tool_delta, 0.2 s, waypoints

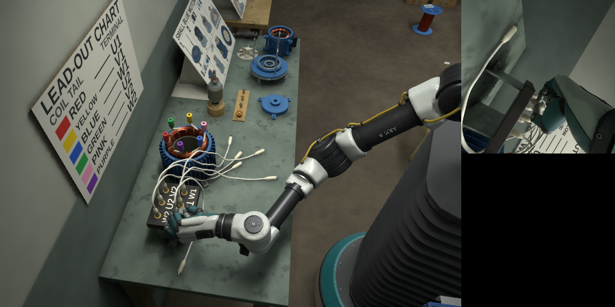R -148 783 464, -64 14 76, -76 2 -65, 0, tips 19 34 107, 19 54 108, 7 45 62, -11 43 56, -22 42 50. Base. Camera 911, 0 77 64, 100 0 0

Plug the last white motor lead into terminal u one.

R502500501500500500499t501510495i502489493m500500500r500500500l500500500
